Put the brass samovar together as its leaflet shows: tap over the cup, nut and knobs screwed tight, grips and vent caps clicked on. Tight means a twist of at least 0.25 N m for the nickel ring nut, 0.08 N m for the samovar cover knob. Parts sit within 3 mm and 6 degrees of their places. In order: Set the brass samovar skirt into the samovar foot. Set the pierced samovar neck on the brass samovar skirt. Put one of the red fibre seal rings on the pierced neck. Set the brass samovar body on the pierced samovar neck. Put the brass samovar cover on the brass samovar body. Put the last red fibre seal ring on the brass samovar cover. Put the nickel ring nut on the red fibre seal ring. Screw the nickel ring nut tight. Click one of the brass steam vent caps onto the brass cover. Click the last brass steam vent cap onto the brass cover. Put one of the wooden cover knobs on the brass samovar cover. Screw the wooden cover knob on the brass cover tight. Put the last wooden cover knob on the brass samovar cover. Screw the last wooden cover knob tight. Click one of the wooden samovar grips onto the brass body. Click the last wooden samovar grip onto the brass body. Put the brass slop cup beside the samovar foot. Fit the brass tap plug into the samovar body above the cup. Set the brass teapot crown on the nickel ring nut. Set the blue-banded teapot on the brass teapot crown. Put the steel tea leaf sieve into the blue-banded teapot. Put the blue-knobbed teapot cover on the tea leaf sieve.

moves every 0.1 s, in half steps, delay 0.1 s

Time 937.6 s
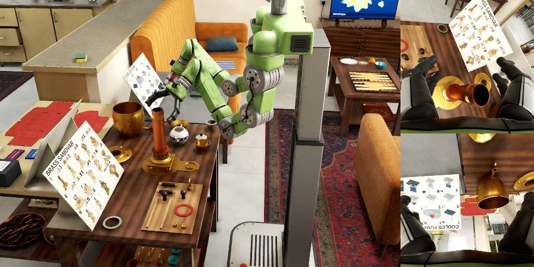C529 R452713773449585509482500402126t518399627i518602629m482602629r482398629e542697726 L449696645435563457424449539110t518563647i518437647m482437647r482562647e536707627

L467522394564462518500
L467522394561460517500
L467524392559458513500
L467524390558456509500
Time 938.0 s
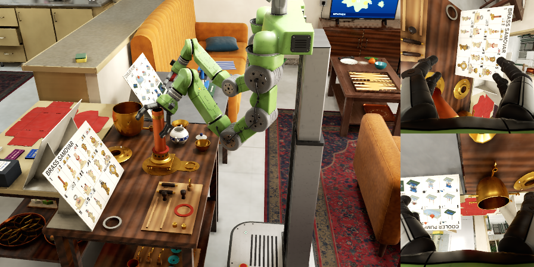C529 R452713773449585509482500402126t518399627i518602629m482602629r482398629e542697726 L442701622437572471428431487110t518563647i518437647m482437647r482562647e536709614

L467524390557452505500
L467524390557450501500
L467522392557450499500
L467522392556450497500
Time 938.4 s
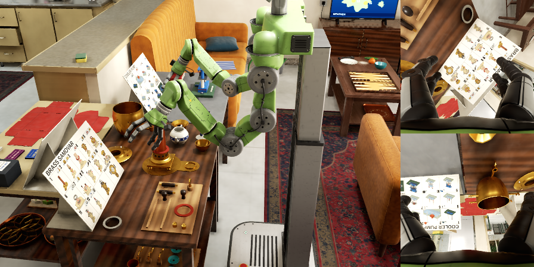C529 R452713773449585509482500402126t518399627i518602629m482602629r482398629e542697726 L434706599443580482445446436110t518563647i518437647m482437647r482562647e531707603

L467522392554452498500
L470520399550456498500
L476518411546460499500
L483516428538466498500
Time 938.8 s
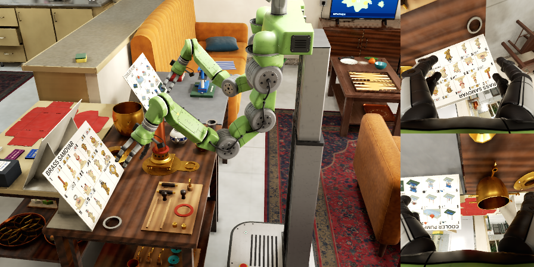C529 R452713773449585509482500402126t518399627i518602629m482602629r482398629e542697726 L427711577448585497473480406110t518563647i518437647m482437647r482562647e524702592

L487512445528474500500
L492508463518482501500
R504504501500502500500t500503502i500497502m500497502r500503502 L497504478510490500500
R502510502497512496500t500509507i500490505m500490505r500510505 L501502492504496499500
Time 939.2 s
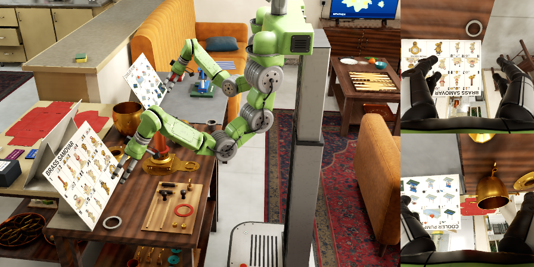C529 R452713773449585509482500402126t518399627i518602629m482602629r482398629e542697726 L424713566448585505490499400110t518563647i518437647m482437647r482562647e522700586

R500518502497524492500t500512509i500487507m500487507r500513507
R495532505494540487500t500512509i500489506m500489506r500511506
R493542505491554481500t500511509i500489508m500489508r500511508
R493542505491554481500t500509507i500489508m500489508r500511508 L504500499
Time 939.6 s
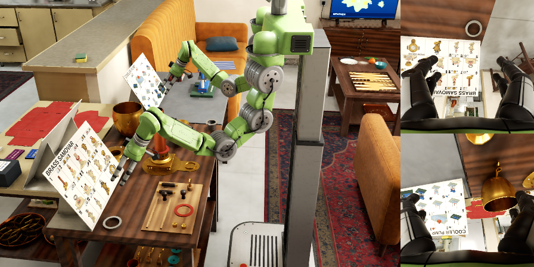C529 R451718774459589517460498409126t518412638i518589637m482589637r482411637e538696725 L424713565448585505491500400110t518563647i518437647m482437647r482562647e522700586

R495534505491544483500t500510507i500489508m500489508r500512508
R499524504494532489500t500511505i500487506m500487506r500513506
R502514502497520494500t500510503i500486503m500486503r500513503
R506506499499508496500t500508501i500486501m500486501r500512501
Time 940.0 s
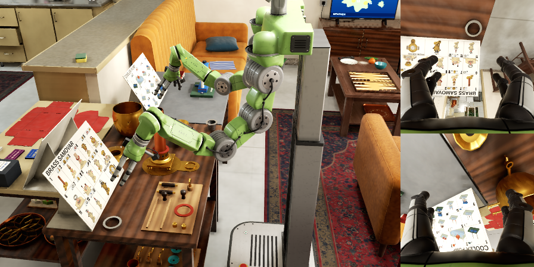C529 R449725775475594522434500425126t518426646i518574646m482574646r482426646e532693725 L423713565448585505491500400110t518563647i518437647m482437647r482562647e522700586

Ri500489500m500489500r500511500
Rt500503500i500489500m500489500r500512500
Rt500505500i500495500m500495500r500505500
Rt500510500i500495500m500495500r500505500
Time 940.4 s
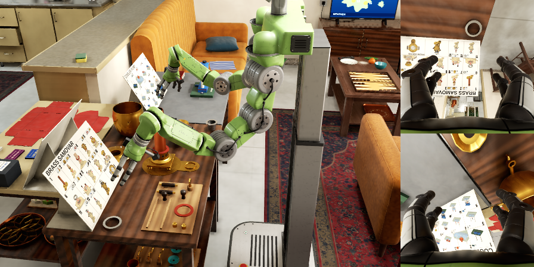C529 R449725775476595522433501426110t518433647i518559647m482559647r482441647e532693725 L424713565448585505491500400110t518563647i518437647m482437647r482562647e522700586

Rt500511500
R504500499t500506501i500485501m500485501r500515501
Rt500498500i500499500m500499500r500501500
R504500499t500501500i500501500m500501500r500499500
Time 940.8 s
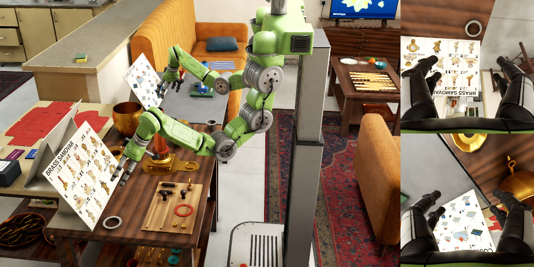C529 R449725775476595522433500426090t518443647i518550647m482550647r482450647e532693725 L423713565448585505491500400110t518563647i518437647m482437647r482562647e522700586

Rt500502499i500506499m500506499r500494499
hold
hold
Ri500501500m500501500 B499498503
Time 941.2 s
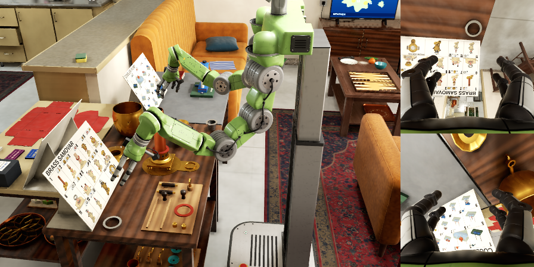C529 R449725775476595522433500426094t518445647i518555646m482555646r482445646e531693725 L423713565448585505491500400110t518563647i518437647m482437647r482562647e522700586

B498490511
B496479524
B493469536
B491460546
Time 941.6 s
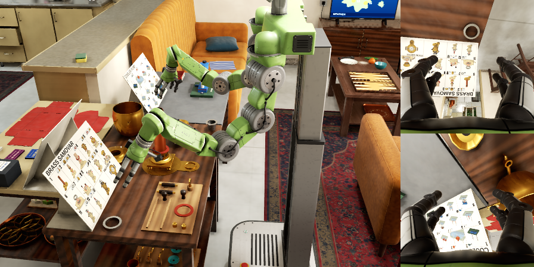C529 R444725773475594521437501423095t518445647i518555646m482555646r482445646e529693729 L430714562448585503496501400110t518563647i518437647m482437647r482562647e529700590

B490451555
B490444563
B489441568
B489439571
